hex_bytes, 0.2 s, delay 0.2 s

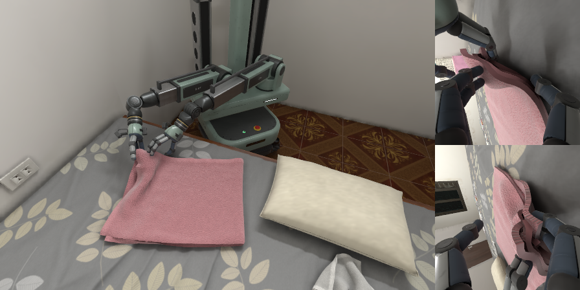R -317 678 557, 15 47 -87, -8 88 46, 80, tips 0 -50 145, 12 47 147, -12 48 146. L -251 721 621, -60 52 -61, 37 85 37, 79, tips 0 48 146, 12 -47 147, -12 -47 147. Camera 775, 1 73 69, 100 -1 0

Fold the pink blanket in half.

7FA7FF8048008008005E88008008008008008008008008008008008008008008005C7800800800800800800800800800
